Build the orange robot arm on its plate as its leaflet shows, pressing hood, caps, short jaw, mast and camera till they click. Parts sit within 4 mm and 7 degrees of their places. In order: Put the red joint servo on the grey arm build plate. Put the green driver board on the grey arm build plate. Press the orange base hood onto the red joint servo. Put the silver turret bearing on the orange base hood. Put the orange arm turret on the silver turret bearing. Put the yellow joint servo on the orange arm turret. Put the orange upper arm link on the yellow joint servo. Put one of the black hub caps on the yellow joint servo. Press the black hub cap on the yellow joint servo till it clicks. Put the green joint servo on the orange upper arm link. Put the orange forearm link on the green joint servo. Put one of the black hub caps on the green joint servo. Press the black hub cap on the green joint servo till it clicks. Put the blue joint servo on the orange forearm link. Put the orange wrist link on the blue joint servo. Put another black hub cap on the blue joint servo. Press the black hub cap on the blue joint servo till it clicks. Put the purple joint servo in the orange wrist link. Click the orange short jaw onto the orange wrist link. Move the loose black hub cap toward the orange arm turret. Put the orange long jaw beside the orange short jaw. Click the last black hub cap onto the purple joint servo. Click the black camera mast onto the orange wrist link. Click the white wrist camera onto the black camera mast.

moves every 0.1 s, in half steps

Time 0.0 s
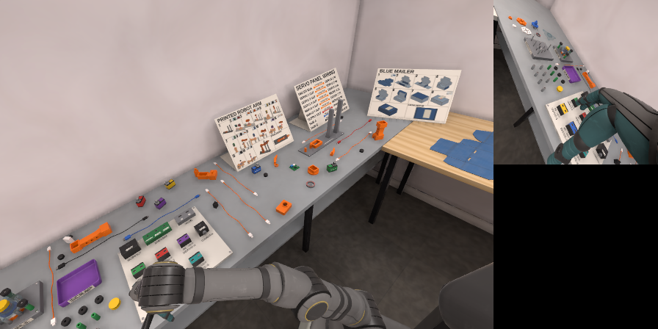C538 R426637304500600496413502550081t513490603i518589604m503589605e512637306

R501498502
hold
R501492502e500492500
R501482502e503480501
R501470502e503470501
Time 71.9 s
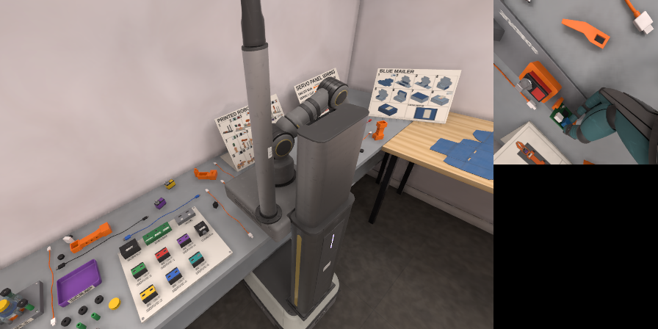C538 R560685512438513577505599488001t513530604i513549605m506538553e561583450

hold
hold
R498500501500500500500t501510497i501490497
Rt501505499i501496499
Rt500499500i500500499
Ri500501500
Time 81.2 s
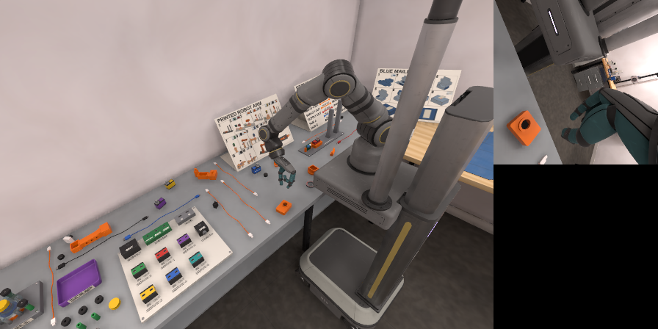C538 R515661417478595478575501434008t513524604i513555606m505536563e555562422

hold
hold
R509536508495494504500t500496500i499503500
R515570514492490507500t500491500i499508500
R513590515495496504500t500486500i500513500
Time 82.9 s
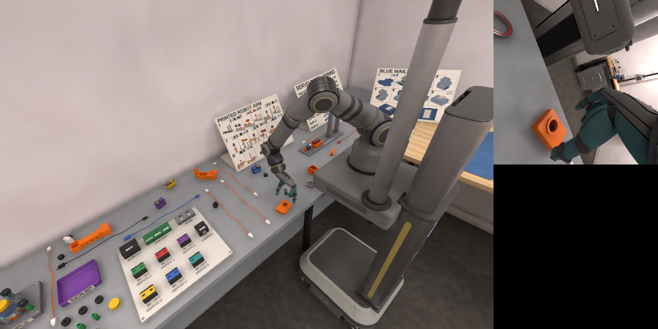C538 R516680418478595478574502433047t513498605i513580606m505536564e545573422

Rt500492499i506508499m500547538
Ri505505499m501546525
Rm501536507
Rm501517500
hold
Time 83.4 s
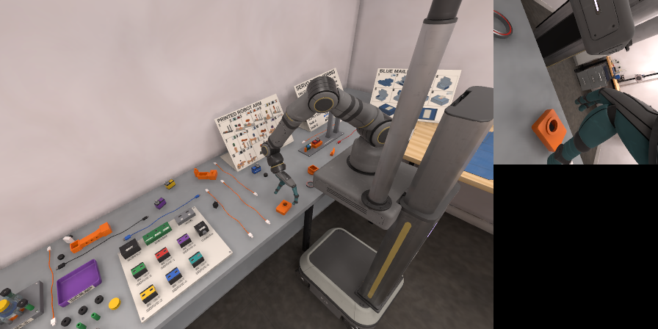C538 R516680418478595478574502433081t513490603i520589604m505587606e545573422

Rm500503500
hold
R499516498
R496542493
R493556492
R494550494
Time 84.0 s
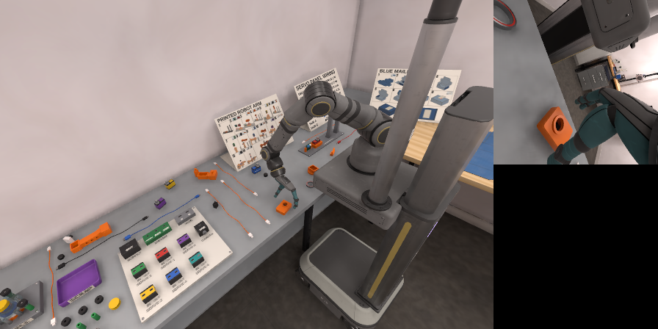C538 R515686417478595478574501433081t513490603i520589604m505590606e542577422

R497536497
R497528499
R500518500
R500508500
hold
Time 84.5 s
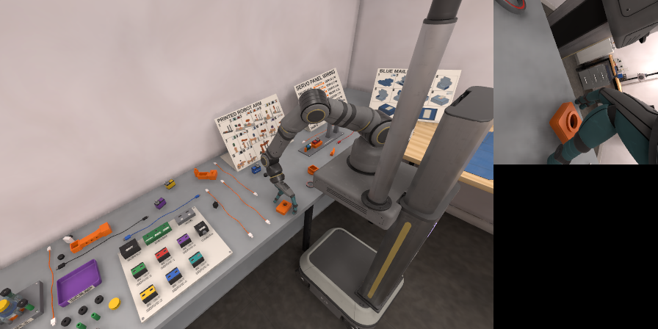C538 R514692416478595478574501433081t513490603i520589604m505590606e539582423

hold
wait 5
Rt500508501i500494501m500496500
Rt500509501i500493501m500495500
Rt500508501i500493501
Rt500506500i500495500m500496500
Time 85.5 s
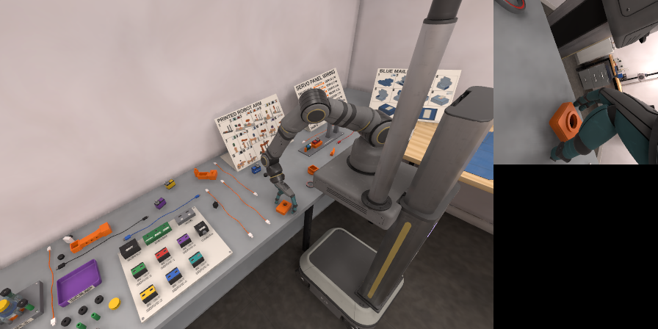C538 R514692416478595478574502433072t513498605i520582605m505585606e539582422

Rt500505500i500495500m500496500
Rt500505500i500496500m500496500
Rt500505500i500496500m500496500
Rt500505500i500495500m500496500
Rt500505500m500495500
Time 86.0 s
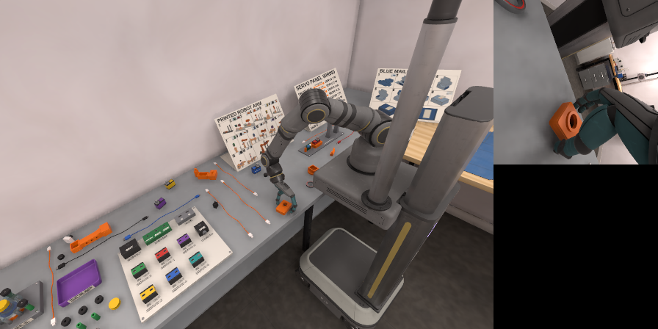C538 R514692416478595478574502433058t513506604i520574605m505579605e539582422

Rt500505500i500496500m500495500
Rt500504500i500495500m500495500
Rt500504500i500495500m500495500
Rt500504500i500495500m500495500
Rt500504500i500495500m500495500
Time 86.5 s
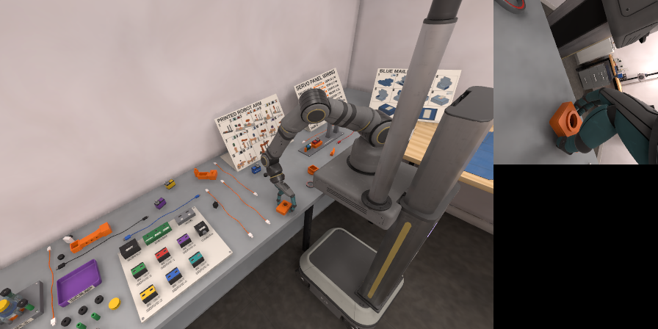C538 R514692416478595478574502433047t513511604i520569605m505572606e540582422

Ri500495500m500495500
R501500504t500503500i500495500m500495500
Rt500499500i500501500m500495500
Ri500501500m500495500
Rt500502500i500498500m500499500
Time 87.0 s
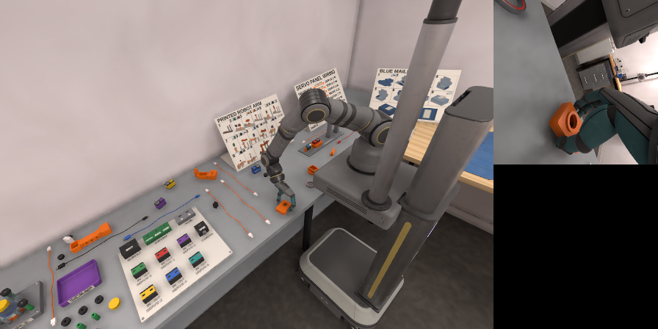C538 R514692416478595478574502433043t513511605i520567606m505565606e539582423

Rt501512499i500494500m500497499
Rt501520497i500490499m500494498
Rt501522495i499489498m500491497
R501496502t501521495i499487498m500489497
R501484502m500488497
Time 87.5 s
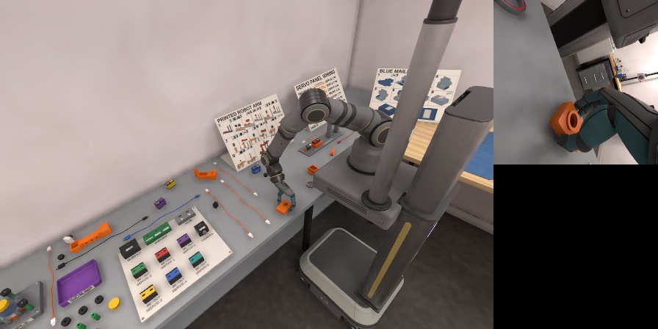C538 R514692416478595478574501433039t513515604i520566606m505566605e540582423

R500470508497498499500t501516497i500489498m500490498
R503456529492498496500t501514497i500491498m500492498
R507448556489498491500t501515497e503490524
R512446586486498490500i499492499
R519452603488498489500t501518497
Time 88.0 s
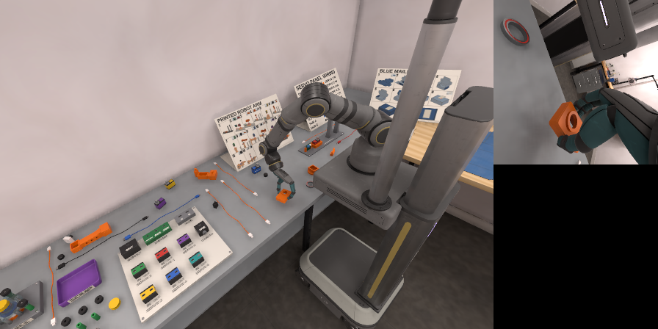C538 R516682427483594471575494434039t512513604i520565605m505565605e541579426

R530458612491500490500t502520496i499491499m500491498
R539464613493502492500t502522495i499489498
R546470615494502495500m499490497
R553474616497504497500
R559478616
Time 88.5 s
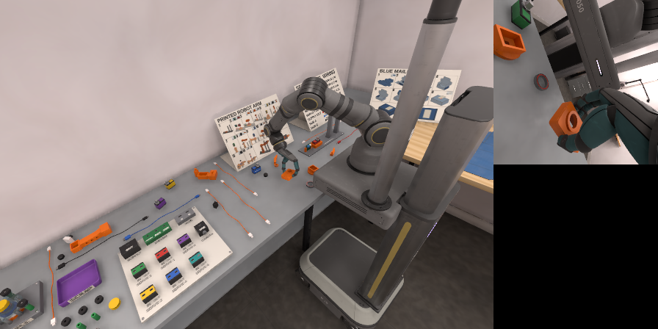C538 R526674452486593467573487433038t513514604i520565605m505565605e542578439

R563480615499504498500t502520496i499490498m500491498
R566482611499504498500t502521496
R565484610502506499500
R569486606504506501500e512512551
R568488605504506501500t502520496
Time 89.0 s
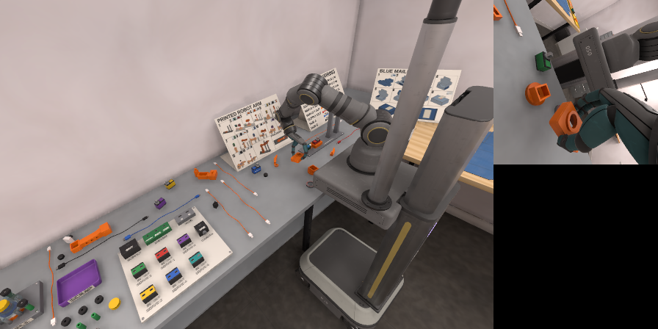C538 R540670477485594468571488430039t513514605i520565605m505565605e545580452

R570490604505506503500t502518496i499491499
R570494604505508503500t502519496i499490499
R570498604505508503500t501517497i499491499m500492498
R570502604505508503500t501516497m500493498
R572504603508508504500t501518496i499490498m500492498
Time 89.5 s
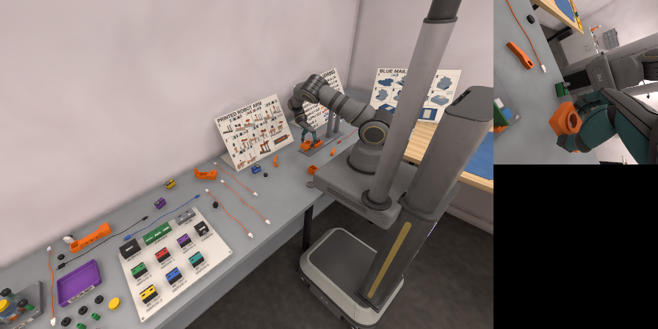C538 R556670501481594472566491426039t513514605i520565606m506565605e550585466

R576508602508508506500t501520496i499489498m499490498
R573510601508508506500t501522495
R570514598508508504500i499489498
R561520590508506504500m500490497
R551524576508506504500
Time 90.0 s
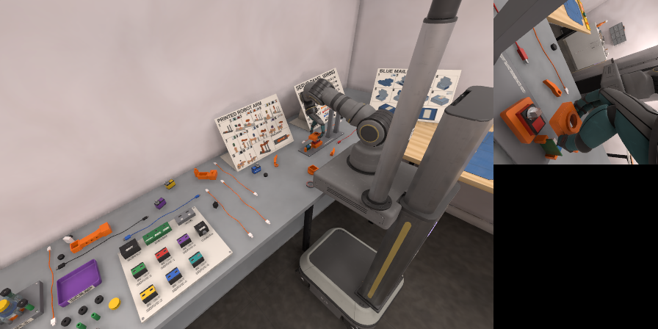C538 R572673523477595478562498422038t513514604i520565605m505565605e561595482

R534526554508506504500
R519522534506506505500
R507514517t501521495
R504506505t501516497i499492499m500493498
hold
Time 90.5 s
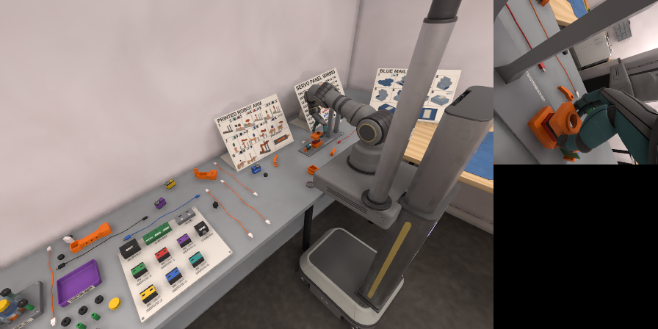C538 R575677529474595482560501420039t513513604i520565605m505565605e568602487

R500500500502500499500
hold
hold
R499500498
R497502497499500498500
R495506497
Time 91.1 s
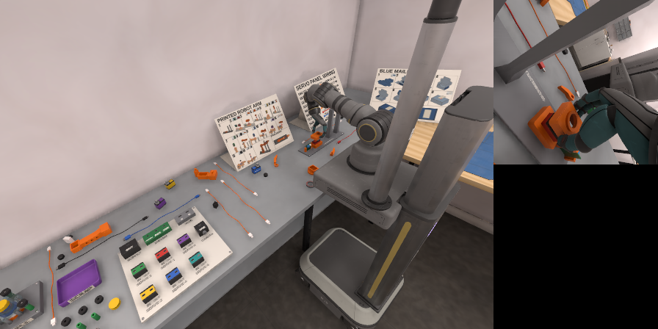C538 R575677528475595482560501420039t513514604i520565605m506565605e567602487

R496504499501500497500
R497504499
R500504500
R502510499
R503512501
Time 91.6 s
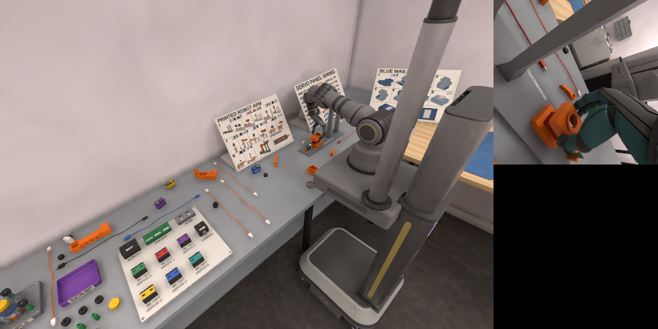C538 R575679528475595483560501420039t513514604i520565605m506565605e567602486

R502512499
R500512500
R500512500
R500510500
R502506499
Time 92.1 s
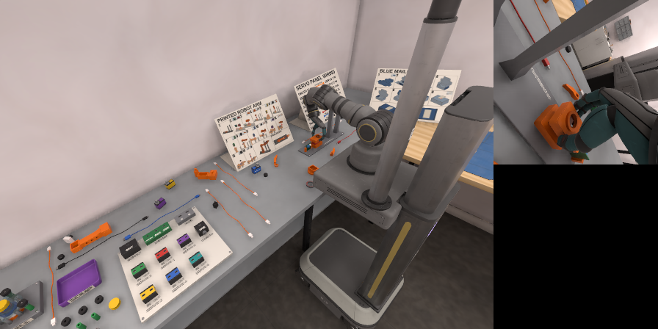C538 R575682528475595483560501420039t513514604i520565605m506565605e567604487

R502504499
R502504499
R500506500
R498506501
R500508500
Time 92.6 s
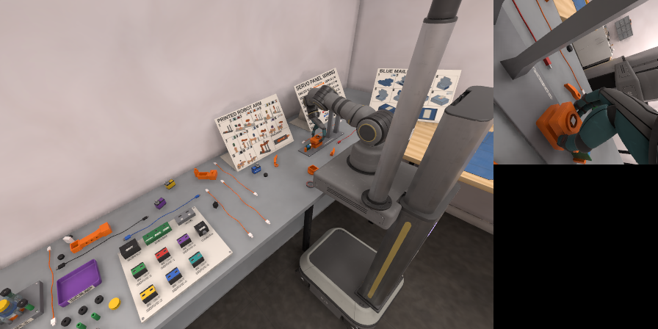C538 R575683528475595483560501420039t513514604i520565605m506565605e567605487

R500510500
R501514502
R501514502
R501510502
R500506500
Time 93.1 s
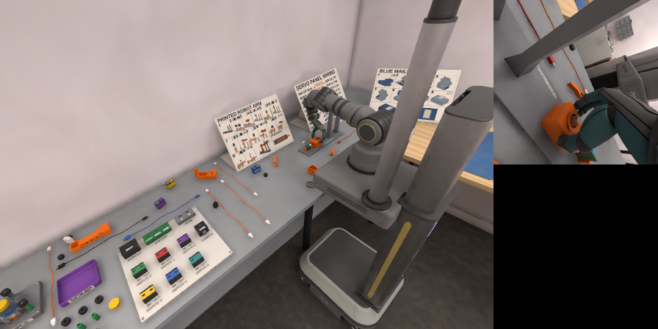C538 R575686528475595483560501420039t512514604i520565605m505565605e568607488

R500506500
R500508500t502518496i499490498m499491498
R500508500t503520496i499489498m499490498
R500508500t503522495
R500508500
R501500502
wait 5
R500500500
hold
hold
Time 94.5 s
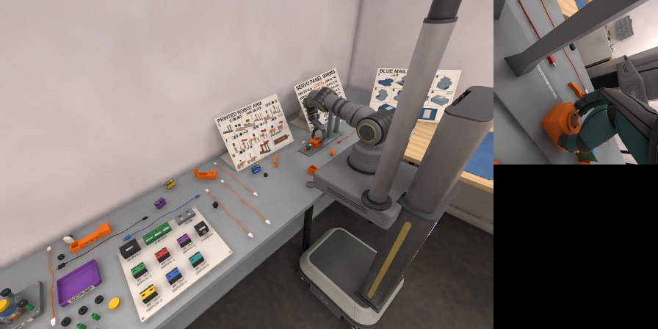C538 R575686528475595483560501420038t512514604i520565605m505565605e568607488

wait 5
Rt503516497i500491499m500492498
Rt501506500i500497500m500497500
Rt500499500i500501500m500501500
Rt500499500i500501500m500501500
Rt500499500i500502500m500502500
R500500500t500498500i500502500m500502500
Rt500494500i500506500m500506500
Rt501492500i500507500m500507500
Rt501494500i500505500m500505500
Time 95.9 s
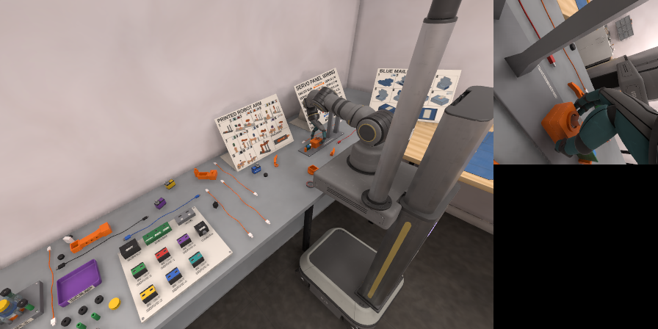C538 R575686528475595483560501420054t512506605i520573606m505573605e568607488

hold
hold
Rm501500500
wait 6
R500496500
R503484501
R506470505
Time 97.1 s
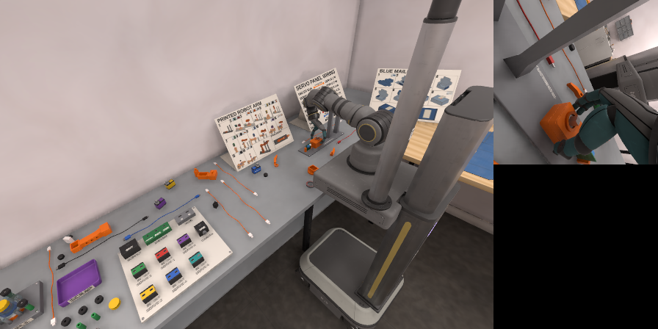C538 R575684528475595483560501420057t513504605i520574606m506574605e568606487

R508460506
R508460506
R506472505
hold
R501496502
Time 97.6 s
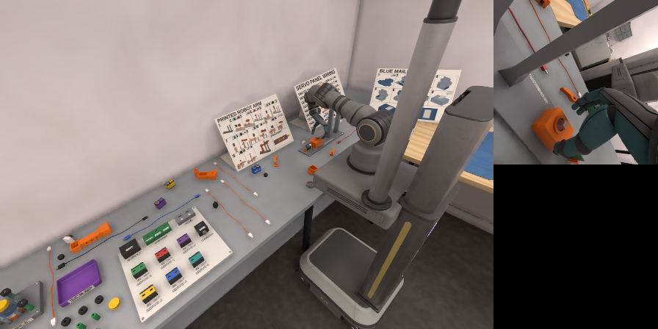C538 R576678530475595483560501420057t513504605i520574606m506574605e568603487

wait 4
R499500498
hold
hold
hold
R483488465496496495500t500497500i500503500m500503500
R464480430495492489500t500496500i500504500m500504500
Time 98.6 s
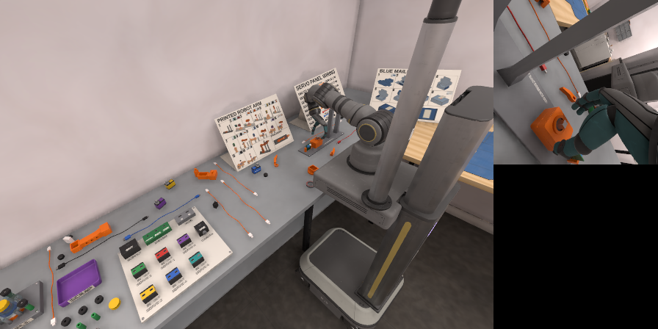C538 R576678528476595482560500420058t513504605i520574606m506574605e567601486

R452478398493488485500t500497500
R453486389493488485500
R458496385494486487500
R464502383496486489500
R468504382499484490500
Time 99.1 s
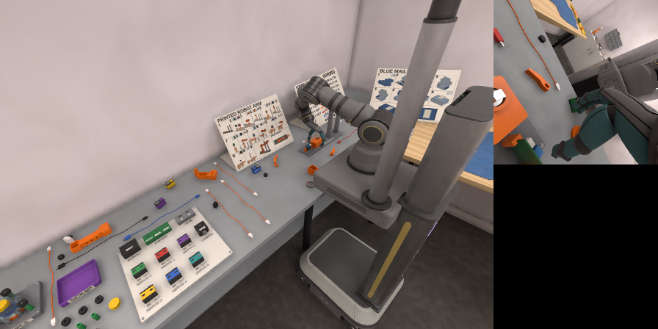C538 R566675504488597477567491427064t513501605i520578606m506578605e552588470

R472506381501482489500
R473508380505482490500
R475508380508482491500
R475508380510482493500
R473508380513480494500e490460394
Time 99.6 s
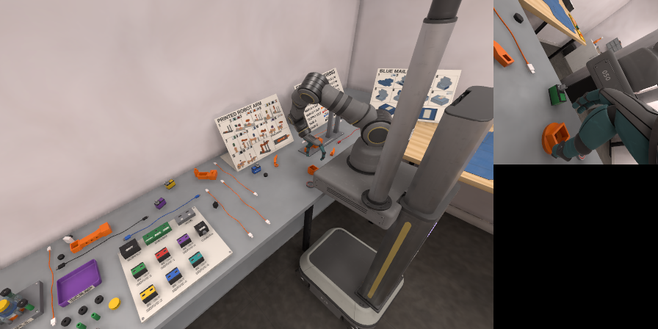C538 R560677477497598481576490436064t513501605i520578606m506578605e545578449

R467508380518480497500
R463506386520482498500
R460506399521486500500
R462506418519488500500
R468508439518490503500
